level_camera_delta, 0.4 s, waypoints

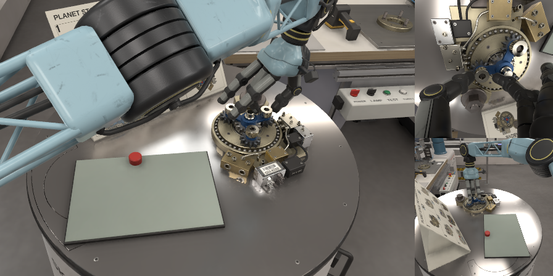R 183 507 687, -15 99 -5, -92 -16 -37, 33, tips 0 -30 176, 30 110 168, 0 27 178, -30 110 168. Base. Camera 584, 5 67 74, 100 -7 0

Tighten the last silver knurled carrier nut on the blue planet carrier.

R500503501499488500501t500500500i500508494m500501500r500508494 B500500500
